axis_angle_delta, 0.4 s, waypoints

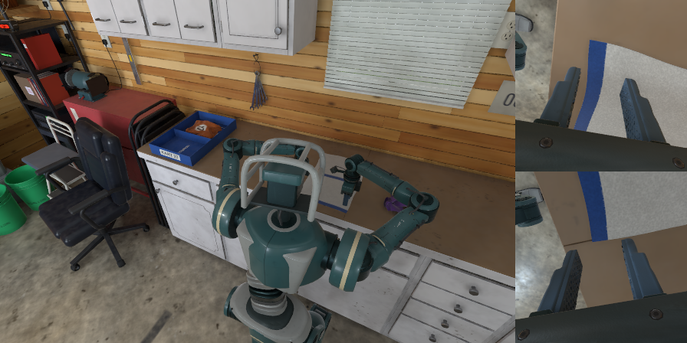R 469 -109 71, -1 0 -100, 100 2 -1, 40. L 469 120 73, 0 -2 -100, 100 3 0, 40. Base. Camera -495 -241 984, 66 41 -63, 49 -87 -5

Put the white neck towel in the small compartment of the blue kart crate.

right position: 0.8 1.1 -4.6; rotation: 0.45 -0.89 -0.02 0.8
left position: 0.6 0.1 -4.6; rotation: -0.61 -0.32 0.72 0.7
